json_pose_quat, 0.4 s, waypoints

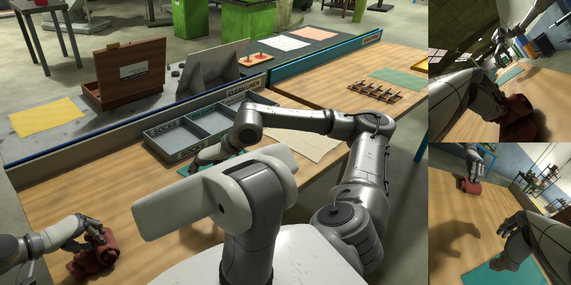R 512 -150 113, 0 0 -100, 61 79 0, 59, tips 12 13 134, 25 88 136, 7 88 135, -12 89 131. L 487 194 64, 17 -52 -84, -26 79 -55, 6, tips 16 -33 136, 27 -54 136, 7 -57 136, -12 -53 132. Base. Camera -125 123 755, 74 -34 -58, -43 -90 -1
{"right": {"position": [0.512, -0.150, 0.113], "rotation": [0.001, -0.324, -0.946, 0.000], "gripper": 0.059, "thumb": [0.012, 0.013, 0.134], "index": [0.025, 0.088, 0.136], "middle": [0.007, 0.088, 0.135], "ring": [-0.012, 0.089, 0.131]}, "left": {"position": [0.487, 0.194, 0.064], "rotation": [0.045, -0.150, 0.946, -0.283], "gripper": 0.006, "thumb": [0.016, -0.033, 0.136], "index": [0.027, -0.054, 0.136], "middle": [0.007, -0.057, 0.136], "ring": [-0.012, -0.053, 0.132]}, "base": [0.000, 0.000, 0.000]}

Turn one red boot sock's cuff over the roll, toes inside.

{"right": {"middle": [0.006, 0.089, 0.135], "ring": [-0.011, 0.089, 0.131]}, "left": {"position": [0.485, 0.199, 0.061], "rotation": [0.050, -0.150, 0.939, -0.306], "gripper": 0.001, "thumb": [0.017, -0.049, 0.131], "index": [0.023, -0.045, 0.132], "middle": [0.007, -0.050, 0.134], "ring": [-0.011, -0.052, 0.132]}}
